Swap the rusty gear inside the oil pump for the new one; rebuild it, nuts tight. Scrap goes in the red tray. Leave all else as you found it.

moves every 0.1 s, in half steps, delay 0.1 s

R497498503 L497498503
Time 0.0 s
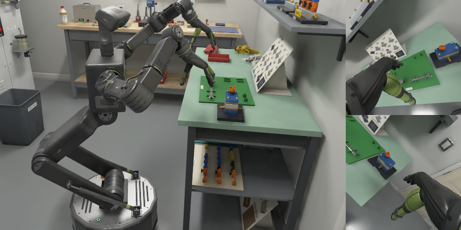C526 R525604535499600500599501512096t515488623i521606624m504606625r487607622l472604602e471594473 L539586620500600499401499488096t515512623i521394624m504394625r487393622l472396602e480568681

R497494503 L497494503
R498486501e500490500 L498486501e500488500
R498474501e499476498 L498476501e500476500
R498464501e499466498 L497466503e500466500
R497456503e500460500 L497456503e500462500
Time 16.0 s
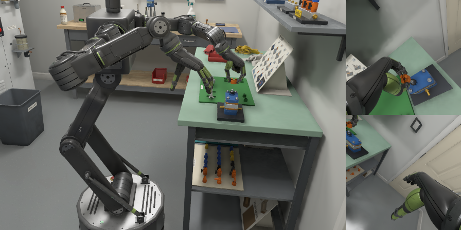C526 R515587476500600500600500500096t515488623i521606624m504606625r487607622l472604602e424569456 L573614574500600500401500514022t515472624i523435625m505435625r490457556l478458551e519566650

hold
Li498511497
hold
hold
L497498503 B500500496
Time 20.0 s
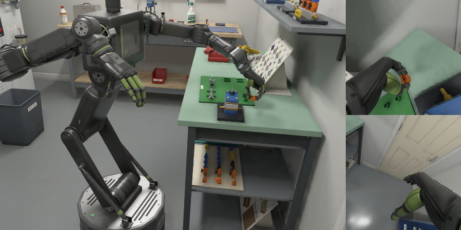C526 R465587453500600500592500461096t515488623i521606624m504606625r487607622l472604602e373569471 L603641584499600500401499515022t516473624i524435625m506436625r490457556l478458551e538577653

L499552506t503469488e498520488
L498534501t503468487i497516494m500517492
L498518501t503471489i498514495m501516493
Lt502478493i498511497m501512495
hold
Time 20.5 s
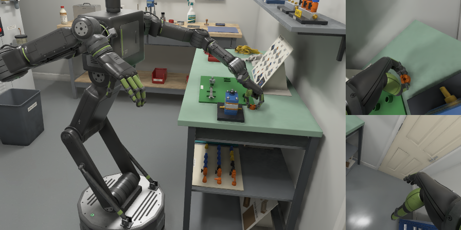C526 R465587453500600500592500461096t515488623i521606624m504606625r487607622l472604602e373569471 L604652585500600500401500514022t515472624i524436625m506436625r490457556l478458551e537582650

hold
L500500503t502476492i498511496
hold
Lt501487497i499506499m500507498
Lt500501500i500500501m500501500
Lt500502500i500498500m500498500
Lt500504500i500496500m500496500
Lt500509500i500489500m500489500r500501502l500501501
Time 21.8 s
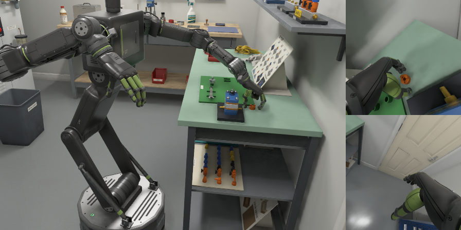C526 R465587453500600500592500461096t515488623i521606624m504606625r487607622l472604602e373569471 L604652585500600500401500514054t515487625i524418625m507419626r490459561l479461556e537583650

Lr500499504l500500502
hold
Lr500500502l500500501
Lr500501501l500500501
Ll500500501
L498486501r500501501
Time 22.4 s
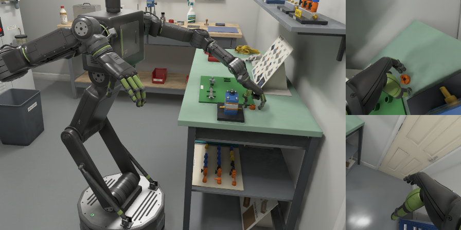C526 R465587453500600500592500461096t515488623i521606624m504606625r487607622l472604602e373569471 L604652585500600500401500514053t515487625i524419625m507419626r490459566l478461559e537583650

L498462501
L500450503
L500454503
L498470504
L498484501
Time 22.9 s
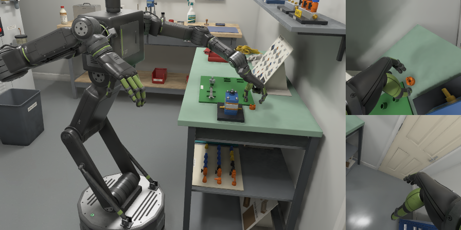C526 R465587453500600500592500461096t515488623i521606624m504606625r487607622l472604602e373569471 L604642585500600500401500514053t515487625i524419625m507419626r490460566l478461559e538579653

hold
hold
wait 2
Li497507500m497507500
Li498509502m497510502
Li499519497m498518495
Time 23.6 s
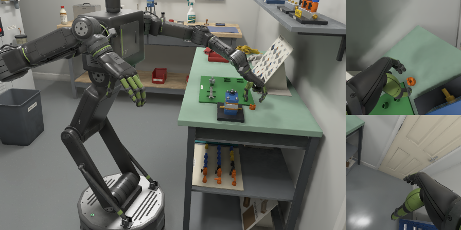C526 R465587453500600500592500461096t515488623i521606624m504606625r487607622l472604602e373569471 L604642585500600500401500514049t515487625i522423626m505423626r490460566l478461559e538579652

Li500519496m500518494
Li500519495m501518493
Li499517493m501516491
Li498517492m501515490
Li498515491m501514489
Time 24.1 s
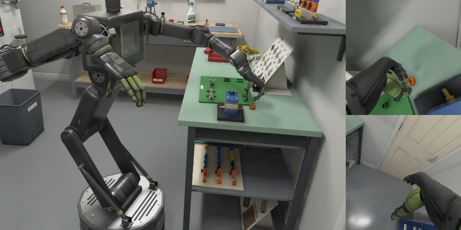C526 R465587453500600500592500461096t515488623i521606624m504606625r487607622l472604602e373569471 L604642585500600500401500514021t515487625i521452619m505451616r490460566l478461559e538579652

Li499510492m501513488
Li499506494m500512487
Li499503495m500509488
Li500503495m500505490
L500494503i500502495m500502493
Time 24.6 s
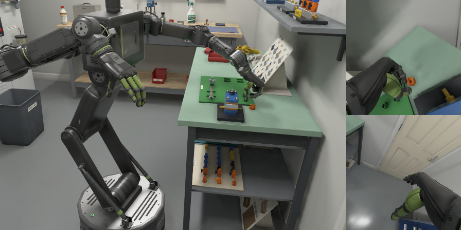C526 R465587453500600500592500461096t515488623i521606624m504606625r487607622l472604602e373569471 L604642585500600500401500514004t515487625i519466608m505470596r490460566l478461559e538579652

L500476503i500502495m500500494
L498454504i500502495m500499494
L497430503i500501495m500499495e503464510
L496412501i500501495m500499495e503456510
L486412499500506500500i500501495m500498495e500462516
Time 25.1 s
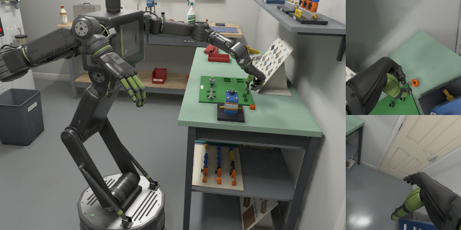C526 R465587453500600500592500461096t515488623i521606624m504606625r487607622l472604602e373569471 L604631585500600500401500514003t515487625i519469599m506470586r490460566l478461559e538574654

L473428496500514500500i500501495m500498495e497472521
L457460492500524500500i500500495m500498495e495480525
L443486488500532500500i500500495m500498495e492492530
L436498489500534500500i500500495m500498496
L434500487500534500500i500500495
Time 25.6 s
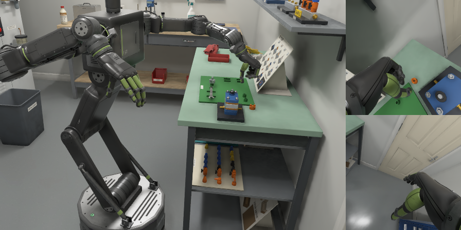C526 R465587453500600500592500461096t515488623i521606624m504606625r487607622l472604602e373569471 L593618582501600500406501534004t515487625i519470591m506466578r490460566l478461559e537567660

L433500485501536502500i500500495
L434500487500536503500i500499495
L434500487498534501500i500499495
L437504490500532500500i500499495
L455520493500522500500i500498495
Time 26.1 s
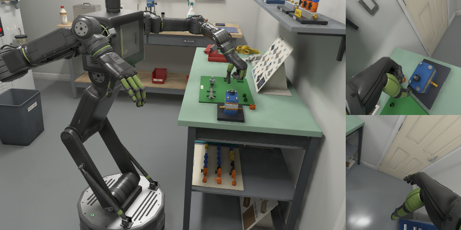C526 R465587453500600500592500461096t515488623i521606624m504606625r487607622l472604602e373569470 L574619578501600500423501564005t515487625i519469581m506465576r490460566l478461559e534568668

L477538498498512501500i500498495
L490540501
L497530503
L500516503500500500500
L500506503
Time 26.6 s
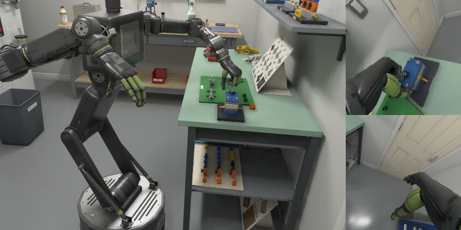C526 R465587453500600500592500461096t515488623i521606624m504606625r487607622l472604602e373569470 L571627577500600500427501568006t515487625i519467577m506465576r490460566l478461559e533572669

hold
hold
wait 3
L515498511
L527500517
L528504505e505492491
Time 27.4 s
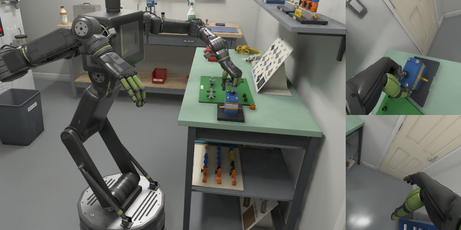C526 R465587453500600500592500461096t515488623i521606624m504606625r487607622l472604602e373569470 L573628578501600500427500568006t515487625i519467576m506465576r490460566l478461559e533572669

L519508489e510494478
L505504488500500500500e507500484
L492500496e500504497
L485498497
L485498494
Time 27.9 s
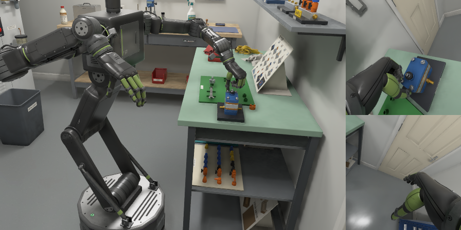C526 R465587453500600500592500461096t515488623i521606624m504606625r487607622l472604602e373568471 L576629577500600500427500568008t512489624i519467576m506465576r490460566l478461559e534572667

L487498490
L488498486
L492498484
L493498485
L485494494
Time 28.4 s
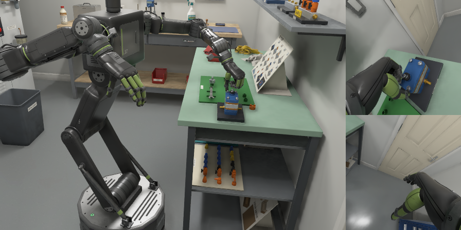C526 R465587454500600499592500461096t515488623i521606624m504606625r487607622l472604602e373568471 L574629575500600501427500568012t507493624i519467576m506465576r490460566l478461559e535572665

L478490508
L496492524
L518496531
L526502515
L520508493
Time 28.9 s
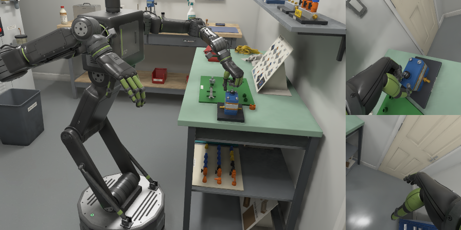C526 R465587453500600500592500461096t515488623i521606624m504606625r487607622l472604602e373568471 L574628578501600500427500568006t515487625i519467576m506465576r490460566l478461559e533572669

L505506488
L492500496
L485498497
L485498494
L487498490
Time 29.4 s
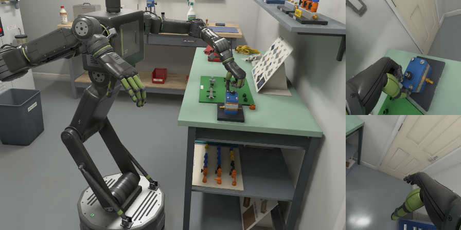C526 R465587453500600500592500461096t515488623i521606624m504606625r487607622l472604602e373568471 L575629577500600500427500568007t511488624i519467576m506465576r490460566l478461559e534573667

L488498486
L492498484
L496496485
L489492496
L482488510
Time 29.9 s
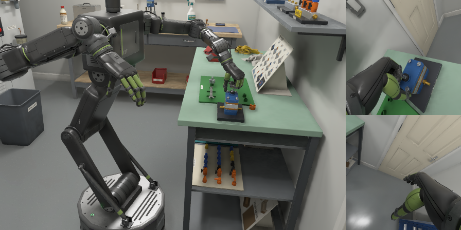C526 R465587454500600499592500461096t515488623i521606624m504606625r487607622l472604602e373568471 L573629575500600500427500568013t511494624i519467576m506465576r490460566l478461559e535573665

L499490527
L520496533
L526502515
L519508492
L505504488e509494482
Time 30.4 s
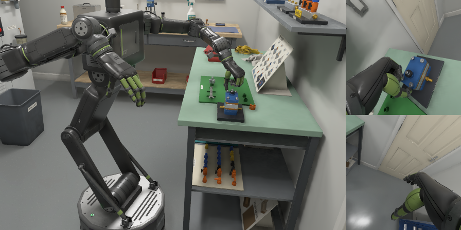C526 R465587454500600500592500461096t515488623i521606624m504606625r487607622l472604602e373568471 L576629578500600500427500568006t515487625i519467576m506465576r490460566l478461559e534573667

L492500496e503494495
L485498497
L485498494
L487498490
L490498488
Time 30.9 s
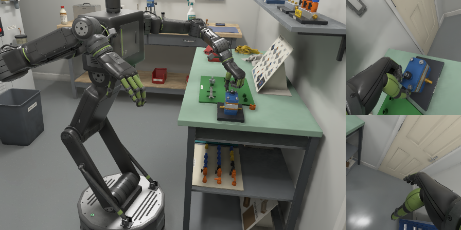C526 R465587453500600500592500461096t515488623i521606624m504606625r487607622l472604602e373569470 L575629577500600500427500568008t511489624i519467576m506465576r490460566l478461559e534572667

L493498485
L496498485
L488492495
L482488510
L499490527
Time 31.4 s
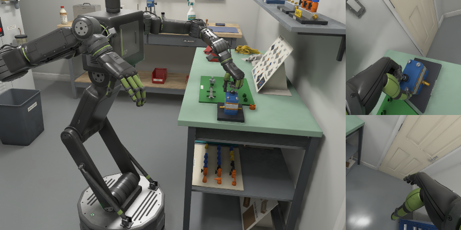C526 R465587453500600500592500461096t515488623i521606624m504606625r487607622l472604602e373569470 L572628574500600500427500568009t514490625i519467576m506465576r490460566l478461559e534572666

L520496533
L523502515
L515506493
L498504486
L487502490
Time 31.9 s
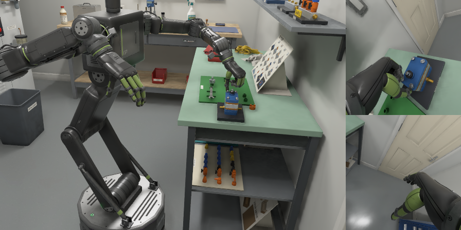C526 R465587453500600500592500461096t515488623i521606624m504606625r487607622l472604602e373569470 L576629577500600500427500568009t514490625i519467576m506465576r490460566l478461559e534572667

L484500487
L486500483
L478494492
L474490506
L484492516
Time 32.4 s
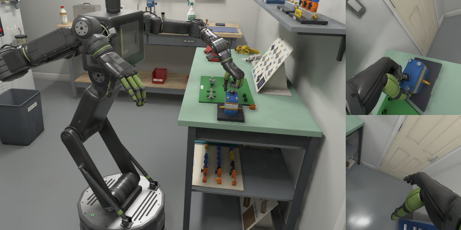C526 R465587454500600500592500461096t515488623i521606624m504606625r487607622l472604602e373569470 L572628575500600500427500568010t512491624i519467576m506465576r490460566l478461559e535573666

L494496515
L501498510
hold
L500498503
hold
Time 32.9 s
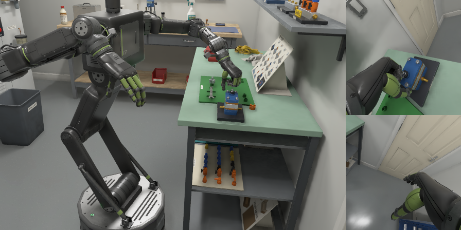C526 R465587453500600500592500461096t515488623i521606624m504606625r487607622l472604602e373569470 L571628577500600500427500568006t515487625i519467576m506465576r490460566l478461559e533572669

hold
L512498511
L527500517
L527504504e503494495
L517508489
L498504486
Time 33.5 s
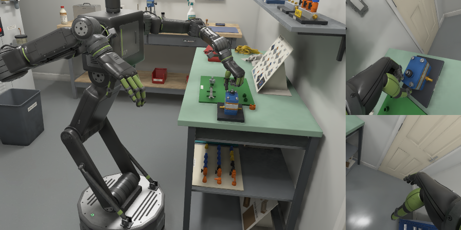C526 R465587453500600500592500461096t515488623i521606624m504606625r487607622l472604602e373569470 L576629578500600500427500568006t515487625i519467576m506465576r490460566l478461559e534572667

L485500489
L483498486
L485496482
R498498501 L481494490
L480490504
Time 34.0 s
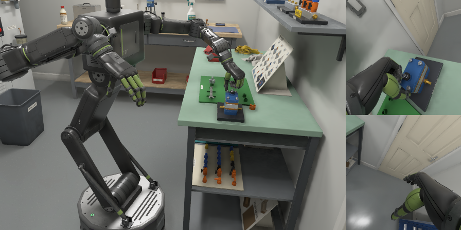C526 R465587454500600499592500461096t515488623i521606624m504606625r487607622l472604602e373569471 L574629575500600500427500568012t509493624i519467576m506465576r490460566l478461559e535572666

L498492523
L520496530
L524502516
L516506494
L500504487
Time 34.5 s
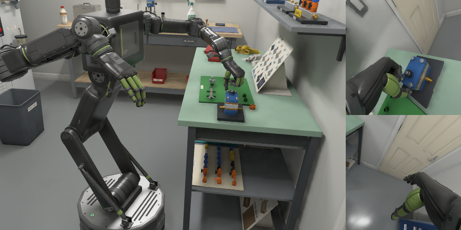C526 R465587453500600500592500461096t515488623i521606624m504606625r487607622l472604602e373569470 L575628578500600500427500568006t515487625i519467576m506465576r490460566l478461559e534572667

L487500490
L483498486
L485498482
L481494490
L480490504
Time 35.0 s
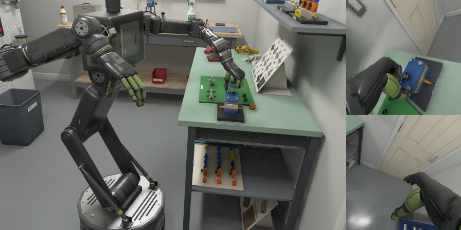C526 R465587454500600500592500461096t515488623i521606624m504606625r487607622l472604602e373569470 L574629576500600500427500568012t509493624i519467576m506465576r490460566l478461559e535573666

L500492521
L520498530
L524502516
L516506494
L500504487e507498484
